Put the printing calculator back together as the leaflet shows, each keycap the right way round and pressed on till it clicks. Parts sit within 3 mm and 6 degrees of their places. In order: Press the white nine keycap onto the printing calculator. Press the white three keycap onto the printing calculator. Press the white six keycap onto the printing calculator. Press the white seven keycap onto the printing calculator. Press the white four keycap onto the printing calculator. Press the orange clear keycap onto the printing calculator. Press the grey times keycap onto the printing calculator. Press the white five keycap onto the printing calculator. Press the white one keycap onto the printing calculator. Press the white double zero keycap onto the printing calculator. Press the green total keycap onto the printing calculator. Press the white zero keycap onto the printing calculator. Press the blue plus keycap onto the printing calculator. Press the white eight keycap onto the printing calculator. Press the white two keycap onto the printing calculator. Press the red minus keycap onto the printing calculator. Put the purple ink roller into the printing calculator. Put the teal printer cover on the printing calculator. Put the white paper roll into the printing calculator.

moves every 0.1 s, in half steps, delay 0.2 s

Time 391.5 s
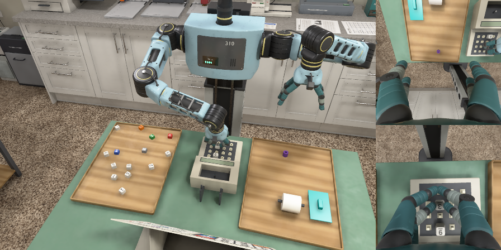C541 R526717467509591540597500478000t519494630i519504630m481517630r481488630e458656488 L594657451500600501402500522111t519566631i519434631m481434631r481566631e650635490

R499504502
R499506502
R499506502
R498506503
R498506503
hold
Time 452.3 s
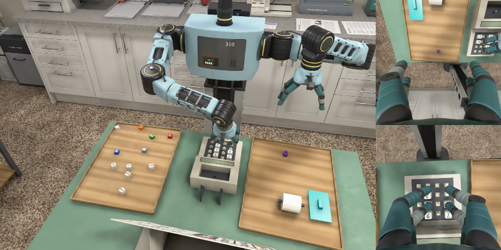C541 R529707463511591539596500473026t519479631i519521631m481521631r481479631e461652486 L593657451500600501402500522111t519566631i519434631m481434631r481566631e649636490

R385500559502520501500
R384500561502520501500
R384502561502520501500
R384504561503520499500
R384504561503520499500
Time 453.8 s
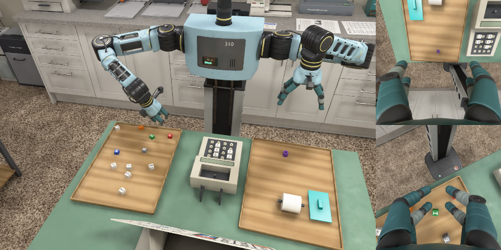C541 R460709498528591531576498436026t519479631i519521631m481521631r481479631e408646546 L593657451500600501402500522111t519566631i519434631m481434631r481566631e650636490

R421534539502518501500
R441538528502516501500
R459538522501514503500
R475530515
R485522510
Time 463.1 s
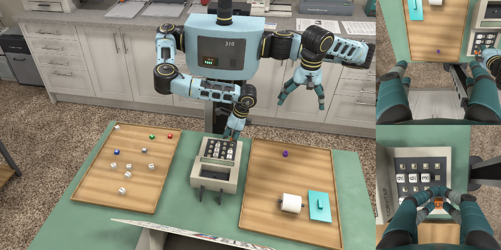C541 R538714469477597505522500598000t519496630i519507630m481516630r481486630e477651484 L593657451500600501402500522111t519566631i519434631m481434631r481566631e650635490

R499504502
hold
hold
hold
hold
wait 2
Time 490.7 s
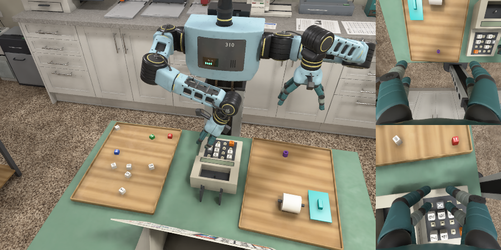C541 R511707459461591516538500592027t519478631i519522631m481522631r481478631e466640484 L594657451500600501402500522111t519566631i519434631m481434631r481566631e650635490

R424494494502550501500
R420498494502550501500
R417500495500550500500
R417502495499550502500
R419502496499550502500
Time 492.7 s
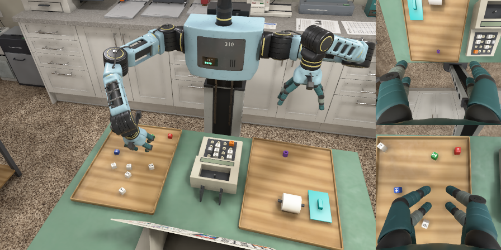C541 R448707452512590543597499475027t519478631i519522631m481522631r481478631e428643503 L593657451500600501402500522111t519566631i519434631m481434631r481566631e650635491

R426502488500550500500
R427506489500550500500
R432512489500550500500
R440518492500550500500
R449524492499550502500
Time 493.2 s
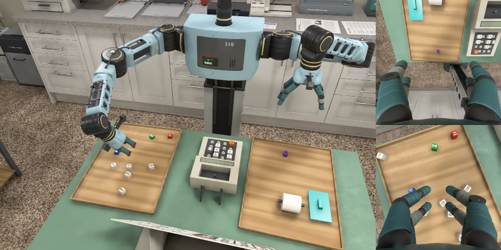C541 R433708449526589536582499442027t519478631i519522631m481522631r481478631e427645505 L593657451500600501402500522111t519566631i519434631m481434631r481566631e650635491

R459528494499548502500
R468528495499546502500
R479526497500540500500
R485522498500532500500
R492516502500520500500
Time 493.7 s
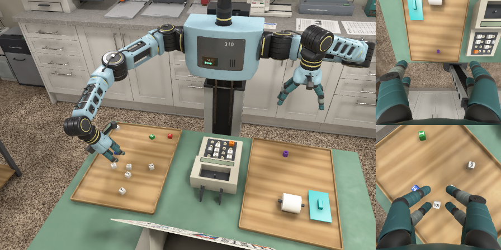C541 R425713447537589526558499419027t519478631i519522631m481522631r481478631e426649505 L593657451500600501402500522111t519566631i519434631m481434631r481566631e650635491

R495510501
hold
R501502503
hold
hold
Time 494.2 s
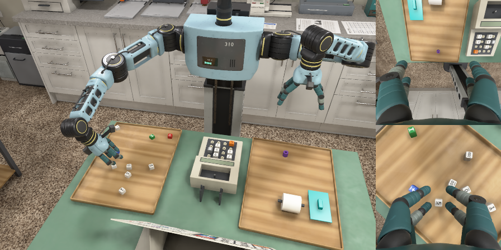C541 R423715447539589522551500414027t519478631i519522631m481522631r481478631e426650506 L593657451500600501402500522111t519566631i519434631m481434631r481566631e650635491

hold
hold
hold
R502498504
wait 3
R501504503
R501508503
R501512503
R501510503
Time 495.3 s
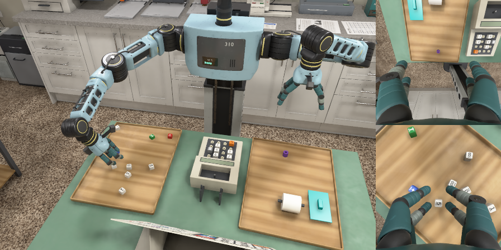C541 R424716447539589522551500414027t519478631i519522631m481522631r481478631e426651506 L593657451500600501402500522111t519566631i519434631m481434631r481566631e650635491

hold
R501504503
hold
hold
hold
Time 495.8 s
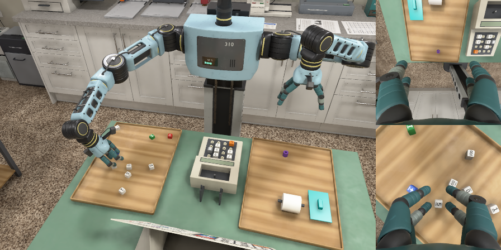C541 R424718447539589522551500414027t519478631i519522631m481522631r481478631e426651505 L593657451500600501402500522111t519566631i519434631m481434631r481566631e650635491

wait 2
R502502504500506500500
R502506504500510500500
R503512502500514500500
R502516501500516500500
R502522501e503504499
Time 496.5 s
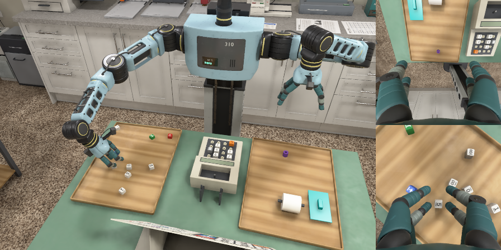C541 R424719447539589521548500412027t519478631i519522631m481522631r481478631e426652506 L593657451500600501402500522111t519566631i519434631m481434631r481566631e650635491

R499522502500510500500
R499520502
R499516502
hold
hold
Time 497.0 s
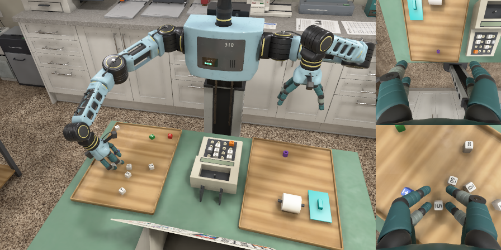C541 R424723446541589518541500409027t519478631i519522631m481522631r481478631e426653506 L593657451500600501402500522111t519566631i519434631m481434631r481566631e650635490

hold
Rt500505500i500495500m500496500r500504500
hold
Rt500505500i500495500r500504500
Rt500505500i500495500m500496500r500504500
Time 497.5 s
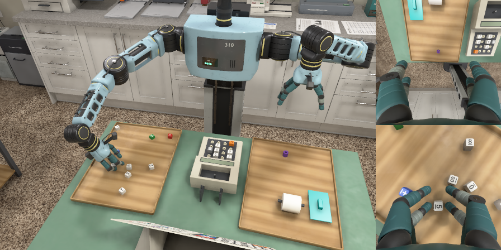C541 R424724446541589518541500409021t519482631i519519631m481520631r481480631e426653506 L593657451500600501402500522111t519566631i519434631m481434631r481566631e650635491

Rt500505500i500495500m500496500r500504500
Rt500505500i500495500m500496500r500504500
Rt500505500i500495500m500496500r500504500
Rt500505500i500495500m500501500r500499500
Rt500505500i500495500m500501500
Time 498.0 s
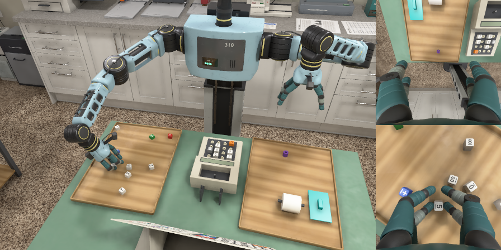C541 R424724446541589518541500409007t519489631i519512631m481517631r481484631e426653506 L593657451500600501402500522111t519566631i519434631m481434631r481566631e650635490

Rt500505500i500495500
Rt500501499i500498499m500498499r500502499
Rt500503498i500494497m500493498r500507498
Rt500507496i500489494m500487496r500513496
Rt500510495i500485492m500483494r500517494
Rm500484494
hold
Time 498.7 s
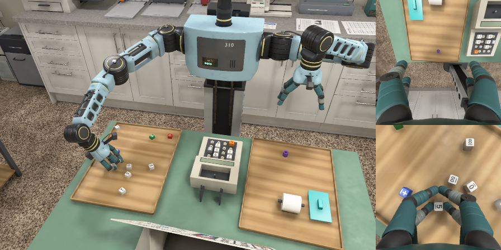C541 R424724446541589518541500409000t519495630i519506630m481516631r481485631e426653506 L593657451500600501402500522111t519566631i519434631m481434631r481566631e650635490

Rt500508496
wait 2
R502496504
R502488504
R501474503
R501458503
R502442504500504500500
R507428504500508500500
R529424506500514500500
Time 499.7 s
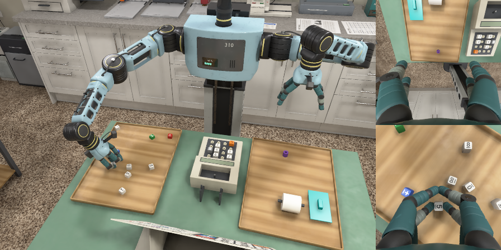C541 R424719446541589518541500409000t519495630i519506630m481516631r481485631e424651508 L593657451500600501402500522111t519566631i519434631m481434631r481566631e650635491

R556430508500516500500
R588450509500518500500e471470536
R611470509499518497500e480478530
R625486510499518497500
R630494513499520497500
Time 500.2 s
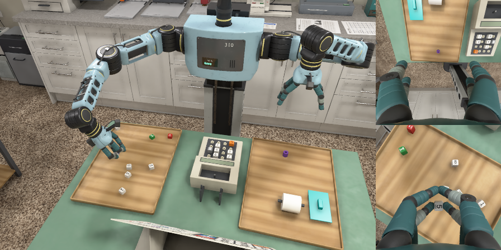C541 R433707447541590514532500405000t519495630i519506630m481516631r481485631e418644515 L593657452500600501402500522111t519566631i519434631m481434631r481566631e650635490

R631496515501520498500
R632496516501520498500
R634494517499518497500e505492491 Le498500499
R637494517499518497500e509490485
R637494517499520497500e514490476 Le498506496
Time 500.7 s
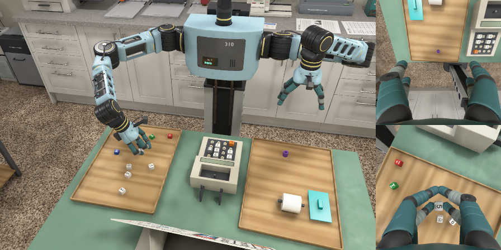C541 R460705449543590508519500402000t519495630i519506630m481516630r481485631e417643517 L593657451500600501402500522111t519566631i519434631m481434631r481566631e650635491

R637494517499520497500e521490468
R637496517499520497500
R634496517499518497500
R634496517499518497500
R633496519499518497500
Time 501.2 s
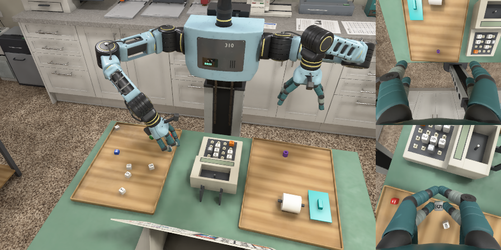C541 R487704451544590502505499400000t519495630i519506630m481515630r481485631e421640511 L593657451500600501402500522111t519566631i519434631m481434631r481566631e649636490

R634498517501520498500e557484441
R634500517501520498500e565482439
R630500517499520497500e571482440
R622502517498518499500
R606508514498518499500
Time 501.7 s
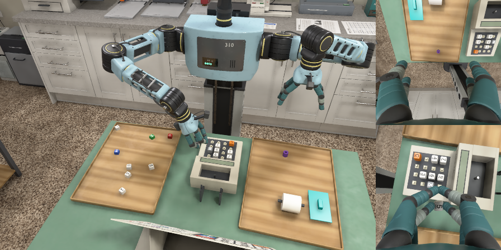C541 R514704454544590497492500400000t519495630i519506630m481515630r481485631e432637500 L593657451500600501402500522111t519566631i519434631m481434631r481566631e650635491

R589518511499518497500
R561530506499514497500
R537536504499510497500
R517534503498506499500
R507524504
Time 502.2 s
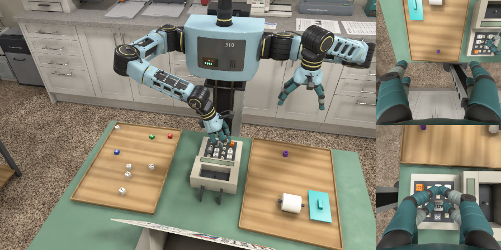C541 R533707456543590491480500402000t519495630i519506630m481515630r481486631e444637492 L594657451500600501402500522111t519566631i519434631m481434631r481566631e650635491

R501514503
hold
hold
hold
hold
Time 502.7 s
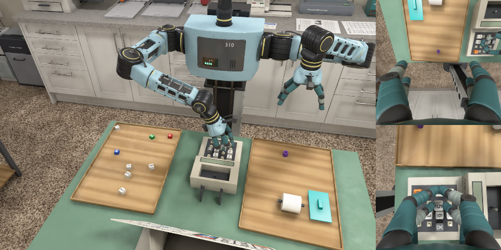C541 R535712456543590490478500402000t519495630i519506630m481515630r481486631e445638491 L593657451500600501402500522111t519566631i519434631m481434631r481566631e650635491

hold
hold
hold
R496498502
hold
hold
R499500502
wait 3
R498504503
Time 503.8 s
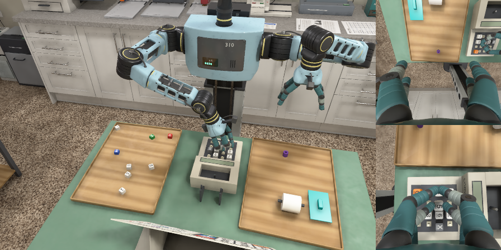C541 R535712456543590490478499402000t519495630i519506630m481515630r481486631e445639491 L593657451500600501402500522111t519566631i519434631m481434631r481566631e650635491

R501510503
R501512503
R501512503e507500497
R498508503
hold
R498502503
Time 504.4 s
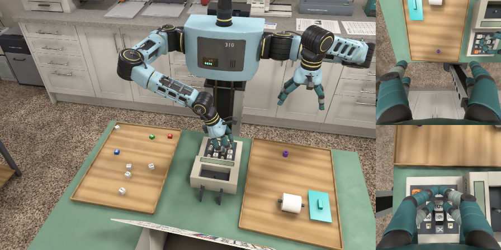C541 R535714456543590490478500402000t519495630i519506630m481515630r481486631e445639491 L593657451500600501402500522111t519566631i519434631m481434631r481566631e650635490

hold
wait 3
R497500501
hold
R498502499
hold
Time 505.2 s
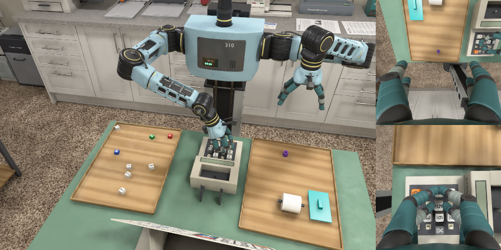C541 R535714456543590490478499402000t519495630i519506630m481515630r481486631e445639491 L593657451500600501402500522111t519566631i519434631m481434631r481566631e650635490

R499504502
R499502502
hold
hold
hold
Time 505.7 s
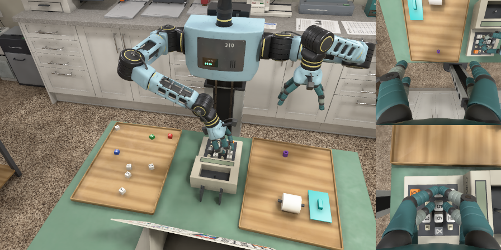C541 R535715455543590490478499402000t519495630i519506630m481515630r481486631e445639491 L593657451500600501402500522111t519566631i519434631m481434631r481566631e650635490

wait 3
R498500503
hold
R499502502
R499504502
R499504502
R498504503
R498504503
hold
hold
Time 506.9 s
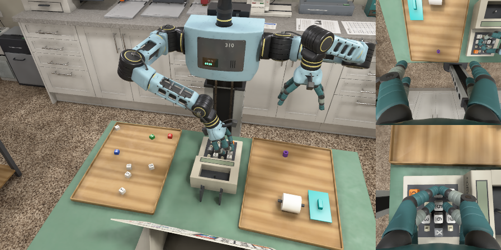C541 R535716455543590490478500402000t519495630i519506630m481515630r481486631e446640491 L593657451500600501402500522111t519566631i519434631m481434631r481566631e650635490

hold
hold
R499502502
R499506502
R499508502
hold
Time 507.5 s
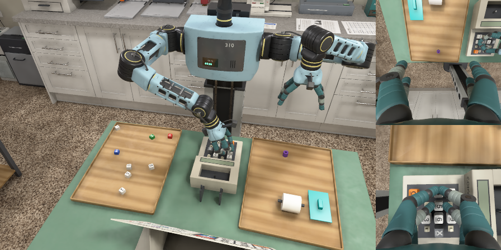C541 R535717455543590490478500402000t519495630i519506630m481515630r481486631e446640491 L593657451500600501402500522111t519566631i519434631m481434631r481566631e650635490

R499506502
R498506503
hold
hold
hold
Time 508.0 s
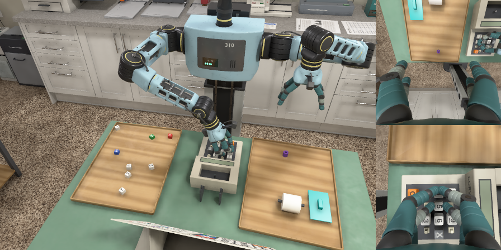C541 R535718455543590490478499402000t519495630i519506630m481515630r481485631e446641491 L594657451500600501402500522111t519566631i519434631m481434631r481566631e650635490

R497500501t500506497i500490495m500489495r500511495
R497498501t500504498i500493497m500491497r500509497
R497494501t500503499i500494498m500493498r500507498
R499490502t500502499i500496498m500495498r500506498
R499488502i500496498m500496498r500505498
R499488502i500497499m500496499r500504499
R499488502t500502500m500497499
R498488503t500501500i500498499r500504499
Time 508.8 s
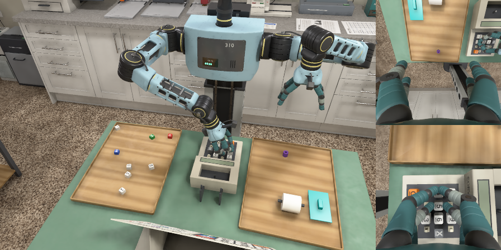C541 R535717455543590490478500402000t519494630i519507630m481516630r481484631e446640491 L593657451500600501402500522111t519566631i519434631m481434631r481566631e650635490

Rr500503499
Rt500502499i500497499r500503499
Rm500499500
hold
Ri500497499
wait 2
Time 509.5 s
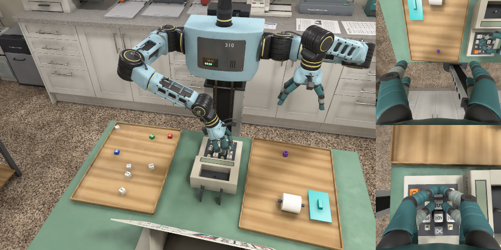C541 R534715455543590490478499402000t519494631i519507631m481514630r481487630e445640491 L593657451500600501402500522111t519566631i519434631m481434631r481566631e650635490

R499494502t500501500i500498499
R499486502t500496500i500503500m500501501r500499500
R499474502t500487501i500512501m500507501r500493501
R496462502500502500500t500485500i500514500m500508501r500491501
R481452496500504500500
R463450487500508500500m500504500e474474517
R437458474500510500500i500503500e460480525
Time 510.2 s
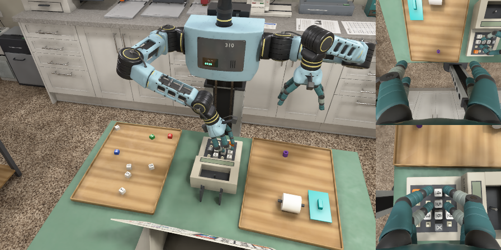C541 R534710455543590490477499403024t519480631i519519631m481520631r481480631e444637492 L594657451500600501402500522111t519566631i519434631m481434631r481566631e650635490

R414474465500510500500e451490531 Le499502497
R397486457500510500500
R388496454501510503500
R383498451501510503500
R379500449501510503500
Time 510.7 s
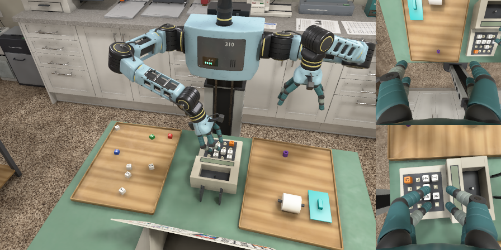C541 R517704448542590487471499404028t519478631i519522631m481522631r481478631e434636498 L593657451500600501402500522111t519566631i519434631m481434631r481566631e650635490

R381500450499510502500
R384502452500512500500
R383502453501512503500e476508525
R382504455501512503500e480506521
R382504455501510503500e485506517
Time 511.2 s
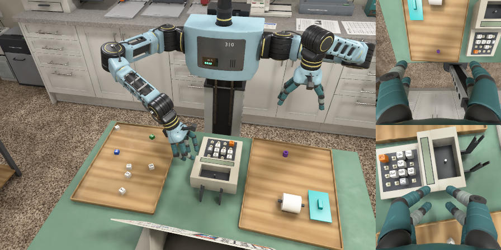C541 R493705437541590484464500407028t519478631i519522631m481522631r481478631e426639506 L593657451500600501402500522111t519566631i519434631m481434631r481566631e650636490

R383504453499510502500
R383504453499512502500
R383504453499512502500
R383506453499512502500
R384506452499512502500
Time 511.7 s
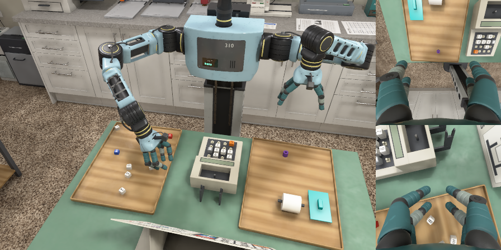C541 R469706427539590481457500410028t519478631i519522631m481522631r481478631e423641508 L593657451500600501402500522111t519566631i519434631m481434631r481566631e649636490

R389510452501512503500
R395512453501512503500e529516466
R410522460501512503500e535518465
R425532466499510502500
R444538476499510502500
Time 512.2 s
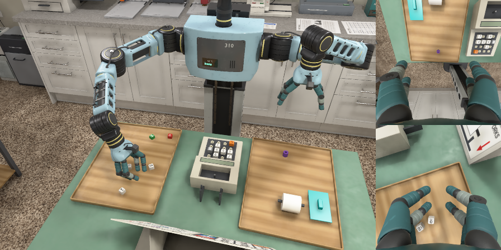C541 R447708417537591479450501414028t519478631i519522631m481522631r481478631e427645504 L593657451500600501402500522111t519566631i519434631m481434631r481566631e649636490

R462540482498510503500
R477532488
R487522495
hold
R497504501
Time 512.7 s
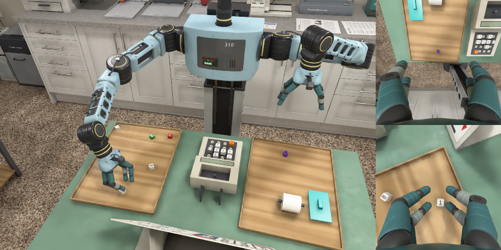C541 R438715413535591477445500416028t519478631i519522631m481522631r481478631e432650500 L593657451500600501402500522111t519566631i519434631m481434631r481566631e650636490

R499500502500502500500
hold
hold
hold
hold
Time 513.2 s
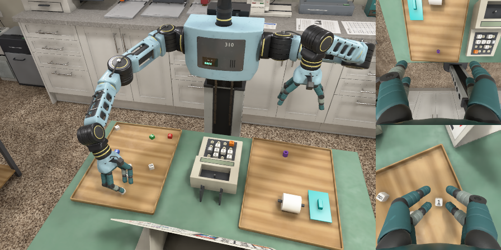C541 R438716413534591477444500417028t519478631i519522631m481522631r481478631e433650499 L593657451500600501402500522111t519566631i519434631m481434631r481566631e650636490

hold
R502498504
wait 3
R500502504
R500506504
R501510503
R501508503
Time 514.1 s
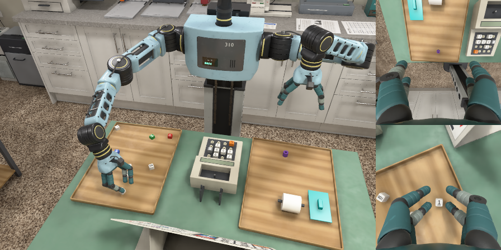C541 R438716413534591477444500417028t519478631i519522631m481522631r481478631e432650500 L593657451500600501402500522111t519566631i519434631m481434631r481566631e650636490

R501506503
hold
R500502504
hold
hold
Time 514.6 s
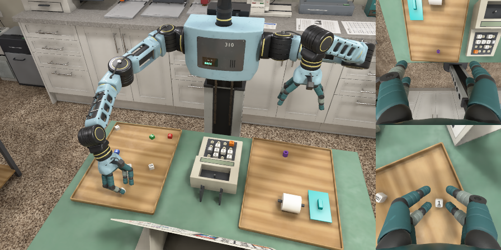C541 R438718413534591477444500417028t519478631i519522631m481522631r481478631e433651499 L593657451500600501402500522111t519566631i519434631m481434631r481566631e650636490

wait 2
R501502503
R502506501500502500500
R500512500500504500500
R500518500
R499520502500504500500
R501520503
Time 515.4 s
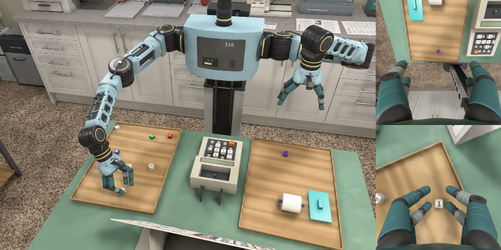C541 R438719412534591476443500418028t519478631i519522631m481522631r481478631e434652499 L593657451500600501402500522111t519566631i519434631m481434631r481566631e650636490

R501518503
R500514504
R500508504
hold
hold
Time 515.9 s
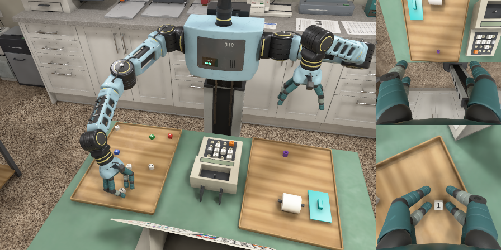C541 R438723412534591476442500418028t519478631i519522631m481522631r481478631e435654498 L593657451500600501402500522111t519566631i519434631m481434631r481566631e650636490

Rt500504500i500495500m500495500r500506500
hold
Rt500504500m500495500
Rt500504500i500495500m500495500r500506500
Rt500504500i500495500m500495500r500506500
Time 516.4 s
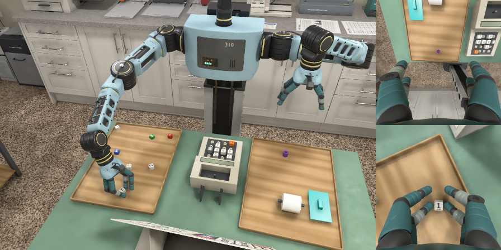C541 R438724412534591476442500418020t519482631i519518631m481518631r481483631e435654498 L593657451500600501402500522111t519566631i519434631m481434631r481566631e650636490

Rt500504500i500495500m500501500r500501499
R501500503t500504500i500495500m500500499r500500499
Rt500504500i500495500m500500499
Rt500504500i500495500
Rt500504500i500495500
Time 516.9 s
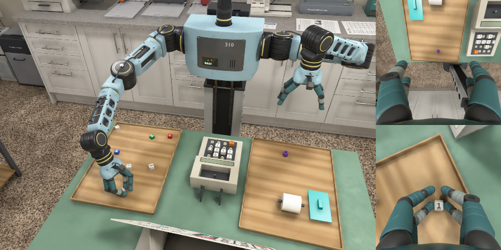C541 R438724412534591476442500418007t519488631i519511631m481518631r481484631e435655498 L593657451500600501402500522111t519566631i519434631m481434631r481566631e650636490

Rt500504500i500495500
Rt500504500i500496500
Ri500499500
Rt500502498i500495497m500495498r500506498
Rt500505497i500489495m500489497r500512496
Rt500509495i500484491m500484494r500517493
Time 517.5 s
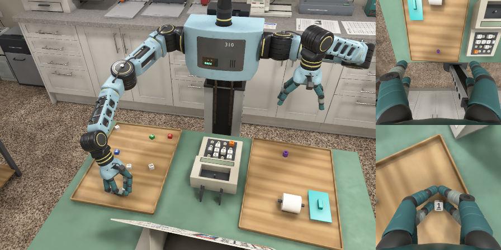C541 R438724412534591476442500418000t519493630i519505630m481517631r481485631e435655498 L593657451500600501402500522111t519566631i519434631m481434631r481566631e650636490

Ri500485492
Rm500485494
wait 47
R500494504
R500486504
R501474503
R501462503500502500500
R501446503500508500500
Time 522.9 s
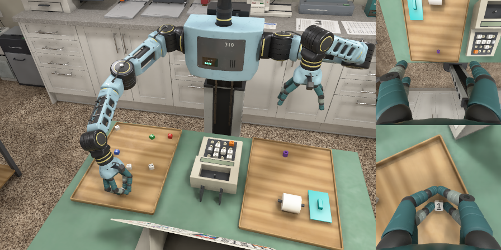C541 R438722412534591476442500418000t519493630i519504630m481516630r481486630e434654499 L593657451500600501402500522111t519566631i519434631m481434631r481566631e650636490

R504434505500512500500e473458519
R515422509498520499500
R534422518498526499500
R563440531500530500500
R591462543501530498500
